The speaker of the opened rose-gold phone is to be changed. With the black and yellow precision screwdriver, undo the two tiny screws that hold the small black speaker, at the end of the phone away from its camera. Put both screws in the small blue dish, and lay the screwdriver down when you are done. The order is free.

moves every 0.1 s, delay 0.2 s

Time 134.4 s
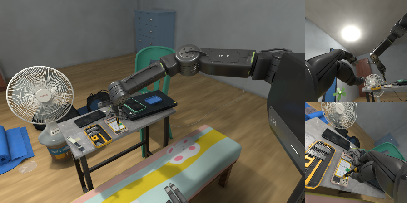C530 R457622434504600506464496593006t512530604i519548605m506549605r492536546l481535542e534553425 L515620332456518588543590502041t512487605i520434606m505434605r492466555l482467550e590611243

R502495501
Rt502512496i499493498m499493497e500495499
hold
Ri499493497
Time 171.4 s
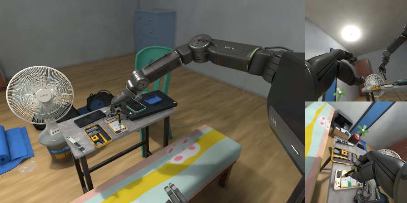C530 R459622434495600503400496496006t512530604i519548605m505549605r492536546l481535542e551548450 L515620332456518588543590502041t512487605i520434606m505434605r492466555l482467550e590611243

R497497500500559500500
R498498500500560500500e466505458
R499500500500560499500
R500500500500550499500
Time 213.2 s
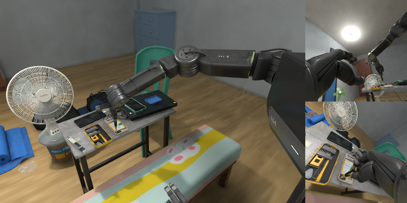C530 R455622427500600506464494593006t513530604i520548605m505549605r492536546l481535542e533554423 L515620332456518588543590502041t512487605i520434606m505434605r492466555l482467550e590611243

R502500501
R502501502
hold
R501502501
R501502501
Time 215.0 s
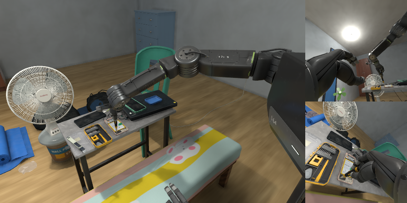C530 R455623428500600506463494593005t513531604i520548605m505549605r492536546l481535542e533554423 L515620332456518588543590502041t512487605i520434606m505434605r492466555l482467550e590611243

R502501500499457500500
R502501500499456500500
R502501500499455500500
R502501500499455500500e519496527 Le499501500
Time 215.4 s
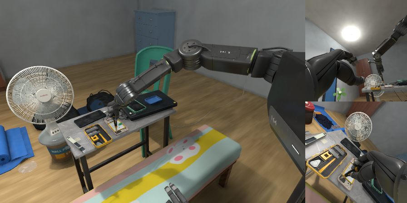C530 R455623428498600506428494569005t513531604i520548605m505549605r492536546l481535542e538550433 L515620332456518588543590502041t512487605i520434606m505434605r492466555l482467550e590610243

R502501501499455500500
R502501501499455500500e516506520
R502501501499455500500
R501501502500456501500t502517493i498489496m499490495
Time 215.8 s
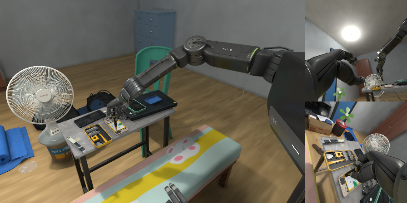C530 R455623428496600503403496524005t513531604i520548605m505549605r492536546l481535542e544549442 L515620332456518588543590502041t512487605i520434606m505434605r492466555l482467550e590610243

R500501502500456502500
R499500502499456502500
R500500502499455501500
R500501501499455501500
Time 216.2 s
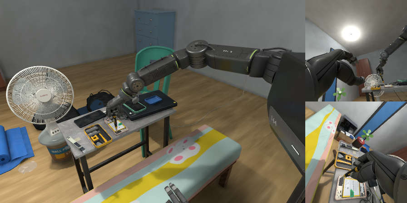C530 R455623428495600502404496474005t513531604i521548605m504549605r492536546l481535542e548554447 L515620332456518588543590502041t512487605i520434606m505434605r492466555l482467550e590611243

R501500500498457501500
R502497498498469501500
R503495498498485501500
R502494499500511500500
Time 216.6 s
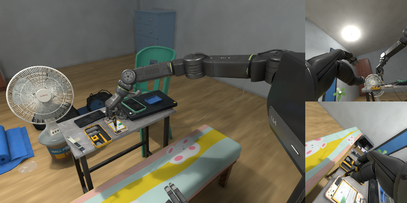C530 R455623429495600499424496435005t513531604i521548605m504548605r492536546l481535542e545564441 L515620332456519588543590502041t512487605i520434606m505434605r492466555l482467550e590611243

R502495500501533500500t501514495i497491496m501492496e522481532
R502497499500545501500t501512495m501493496e521471532
R503499497499548502500t501515494i497490496m501492496
R504500497499546502500t501518493i498489496m500491496
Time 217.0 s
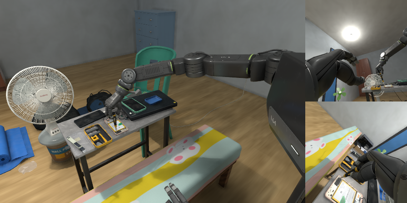C530 R455622429495600500419497442005t513530604i520548605m505549605r492536546l481535542e545563442 L515620332456518588543590502041t512487605i520434606m505434605r492466555l482467550e590611243

R503499497499545501500i498490496e496471498
R502498498499545501500
R501498499499549501500e488489486
R499497499500554502500
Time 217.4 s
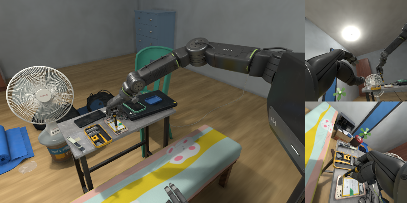C530 R455622428496600503400496491005t513530604i520548605m505549605r492536546l481535542e548551447 L515621332456518588543590502041t512487605i520434606m505434605r492466555l482467550e590611243

R498497499501558502500
R498497499502560502500e472504460
R499498499502560501500
R500499499502559500500
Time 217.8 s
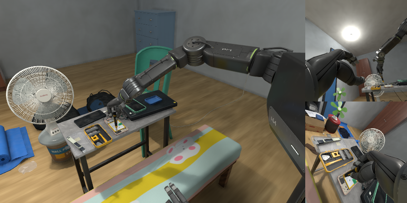C530 R455622428497600504414495550005t512530604i520548605m505549605r492536546l481535542e543549441 L515620332456518588543590502041t512487605i520434606m505434605r492466555l482467550e590611243

R502500498501546500500
R503501497500528500500
R503501498500513499500
Rt502514495i498492497m500492496
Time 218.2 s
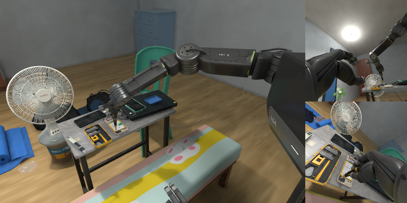C530 R455622428499600507457493590005t512530604i520548605m505549605r492536546l481535542e534552426 L515621332456518588543590502041t512487605i520434606m505434605r492466555l482467550e590611243

Rt502512496i498493497m500493497
hold
hold
hold
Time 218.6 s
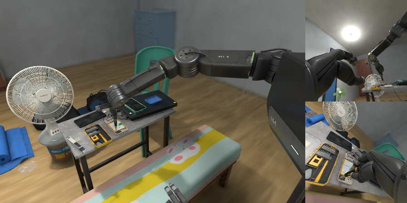C530 R455622428501600507464494593006t513530604i520548605m506549605r492536546l481535542e533554423 L515620332456518588543590502041t512487605i520434606m505434605r492466555l482467550e590611243

hold
hold
R502499501
R503498502
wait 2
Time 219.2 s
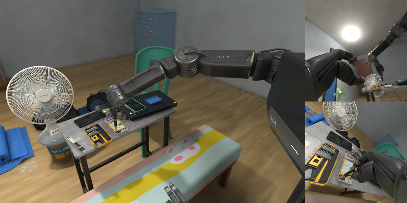C530 R455622428501600507464494593006t513529604i520548605m506549605r492536546l481535542e533554423 L515621332456518588543590502041t512487605i520434606m505434605r492466555l482467550e590611243

hold
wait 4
R501501499
R502502499
R502502499
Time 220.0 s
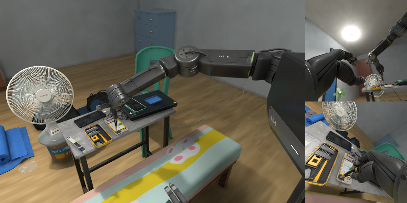C530 R455622428501600507464494593006t513529604i520548605m506549605r492536546l481535542e533554424 L515620332456518588543590502041t512487605i520434606m505434605r492466555l482467550e590611243

R501502500
R501502500
R501502500
Rt502514495m499493496
